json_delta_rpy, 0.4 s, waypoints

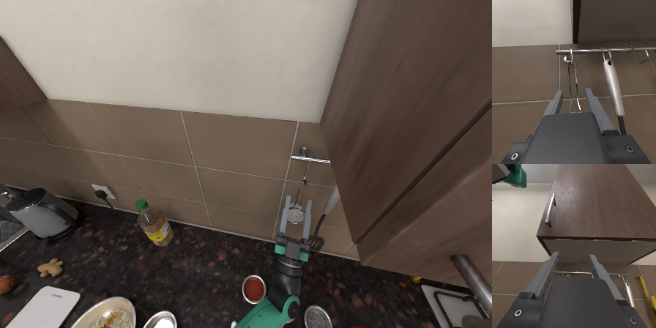R 326 -190 484, 64 21 74, 34 -94 -3, 60. L 589 38 402, 77 16 61, 19 -98 1, 44. Base. Camera 276 39 772, 68 35 -64, 46 -89 0

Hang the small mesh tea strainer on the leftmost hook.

{"right": {"position": {"x": -0.3, "y": 0.1, "z": -0.3}}, "left": {"position": {"x": -40.1, "y": -9.4, "z": -10.0}, "grip": 0.61}, "base": {"forward": 0.1, "left": 0.2, "turn_left": 0.0}}
